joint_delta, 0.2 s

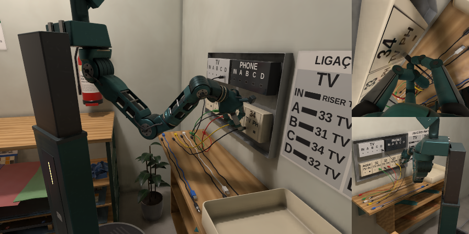R joints 78 45 94 43 -78 152, 329 -552 220, 44 -29 -85, -71 47 -53, 16, tips 0 29 105, 9 5 150, -8 5 150. Torso joints 633. Base. Camera -421 -826 493, 75 60 -30, 63 -78 1

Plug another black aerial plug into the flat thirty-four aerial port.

R503494512505497502485i493497497m509497496 B500500500
